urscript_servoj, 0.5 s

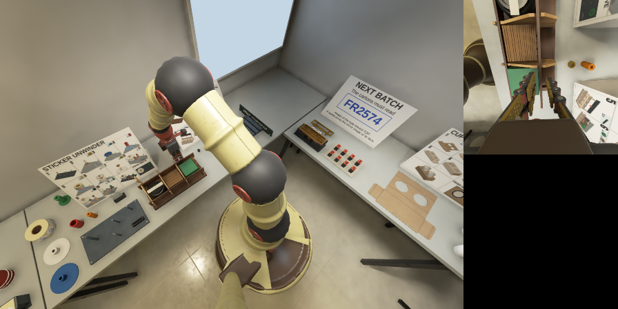R joints -8 19 30 95 0 35 -81, 573 82 163, 0 0 -100, 100 -1 0, 22. Torso joints 257. Camera 31 150 973, 39 -33 -86, -63 -77 0
servoj([-0.1467, 0.3279, 0.5266, 1.6648, 0.0079, 0.6162, -1.4179])
rq_move(212)
set_torso([0.257])

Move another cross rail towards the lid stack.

servoj([-0.1412, 0.3390, 0.5413, 1.6674, 0.0210, 0.5809, -1.4255])
